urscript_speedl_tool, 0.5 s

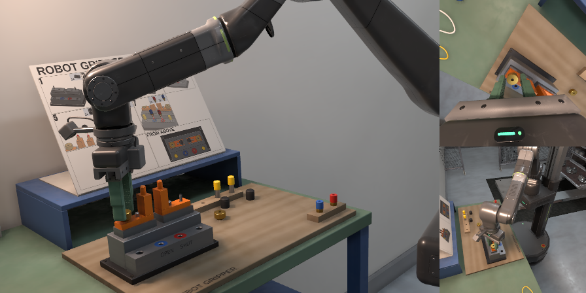R -190 324 870, 0 100 0, 15 0 99, 32. Base. Camera 1308, -2 25 97, 100 6 0

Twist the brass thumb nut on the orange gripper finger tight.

speedl(in_tool([0.001, 0.001, 0.001, 0.00, 0.00, -0.01]), a=5)
rq_move(254)
set_base([0.000, 0.000, 0.000])
